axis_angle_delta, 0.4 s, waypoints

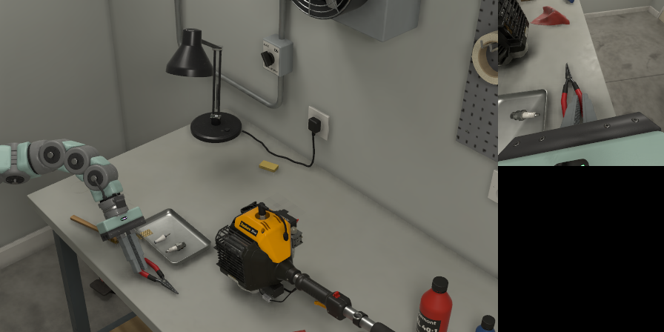R 486 291 25, 65 -10 -76, -4 -99 10, 9. Base. Camera 1711 -519 1379, -58 57 -58, 70 71 -1

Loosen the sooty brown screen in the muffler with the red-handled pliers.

position: 0.0 -0.6 -0.1; rotation: -1.00 0.03 0.01 9.3; gripper: 0.0
base: 0.0 0.0 0.0
